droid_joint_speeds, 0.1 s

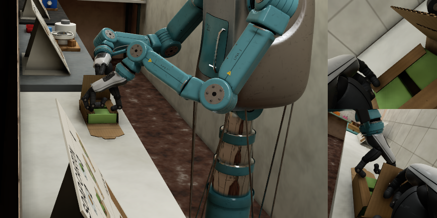R joints 25 31 -25 94 85 -64 -40, 445 -114 67, -10 43 -90, 49 80 34, 20, tips 17 22 107, 17 72 107, 6 44 74. L joints 30 7 -45 99 -1 -83 48, 482 28 36, 0 -8 -100, -100 -1 0, 34, tips 16 -13 109, 15 -80 111, 6 -43 75. Torso joints 369. Camera 749 1558 549, -28 -91 -30, -96 27 8

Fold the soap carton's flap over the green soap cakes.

[0.05, -0.20, -0.19, -0.07, -0.21, 0.16, -0.59, 0.79, 0.000, 0.000, 0.000, 0.000, 0.000, 0.000, 0.000, 0.000, 0.000, 0.00, 0.00, 0.00, 0.00, 0.00, 0.00, 0.00, 0.63, 0.000, 0.000, 0.000, 0.000, 0.000, 0.000, 0.000, 0.000, 0.000, 0.000]
